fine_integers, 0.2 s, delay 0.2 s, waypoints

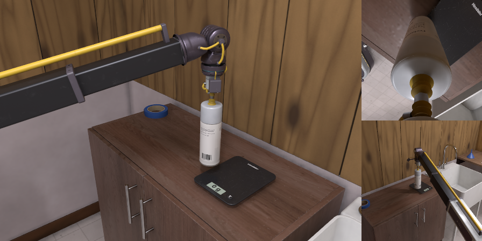R 275 -936 1110, 0 0 -100, 0 -100 0, 0. Camera -549 -760 1461, 90 -9 -43, -11 -99 -1
27527,-93603,110965,-31388,5,12,0

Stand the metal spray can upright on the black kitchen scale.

25184,-98019,110646,-31415,13,-1,0
